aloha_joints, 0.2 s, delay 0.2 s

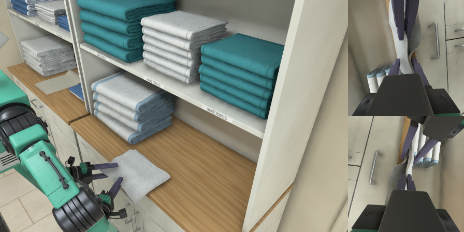R joints 3 71 -76 94 -119 -58 79, 332 -180 11, 85 52 -10, 8 5 100, 5. L joints -5 9 -74 83 -83 -58 10, 349 -110 14, 93 -22 -30, -29 8 -96, 34. Torso joints 789. Camera -37 -865 810, 58 60 -55, 72 -69 0
[-0.093, 0.158, -1.287, 1.445, -1.449, -1.014, 0.172, 0.42, 0.056, 1.244, -1.326, 1.633, -2.084, -1.018, 1.376, 0.06, 0.789]

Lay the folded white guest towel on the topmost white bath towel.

[-0.070, 0.169, -1.303, 1.412, -1.508, -1.025, 0.252, 0.42, 0.048, 1.247, -1.316, 1.658, -2.038, -1.005, 1.338, 0.00, 0.789]
